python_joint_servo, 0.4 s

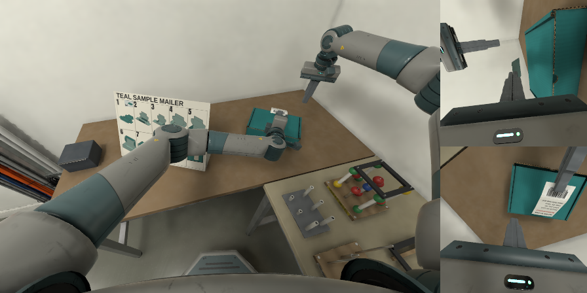R joints 96 43 -98 64 -90 83 44, 770 -431 191, 13 -6 -99, 38 93 0, 0. L joints 68 -10 -99 79 -14 -69 5, 710 -300 159, 91 -38 -16, -14 6 -99, 0. Torso joints 758. Base. Head -2 50. Camera 134 -6 628, 64 -2 -77, -4 -100 0
right.servo_j([1.682, 0.744, -1.710, 1.124, -1.573, 1.446, 0.769])
right.gripper.move(0.000)
left.servo_j([1.185, -0.174, -1.721, 1.384, -0.252, -1.199, 0.093])
left.gripper.move(0.000)
torso.move(0.758)
base.move(0.000, 0.000, 0.000)
head.move(-0.036, 0.872)

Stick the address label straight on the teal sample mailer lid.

right.servo_j([1.682, 0.743, -1.709, 1.123, -1.573, 1.446, 0.768])
right.gripper.move(0.002)
left.servo_j([1.162, -0.210, -1.745, 1.327, -0.272, -1.186, 0.121])
